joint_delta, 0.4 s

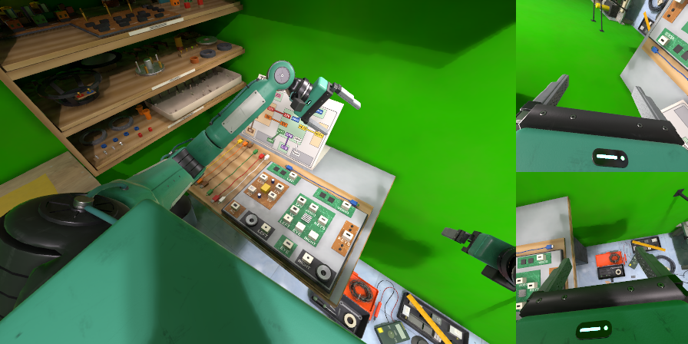R joints 99 66 -113 138 40 -73 -90, 512 -284 256, 64 -7 -77, -10 -99 0, 110. L joints 47 29 -26 96 86 -74 53, 670 108 351, 26 -84 -48, -9 47 -88, 110. Torso joints 760. Base. Head 32 50. Camera 121 40 707, 54 34 -77, 53 -85 0

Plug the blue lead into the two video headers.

R500501500500500500500500 L615488296456508443374500 E500500
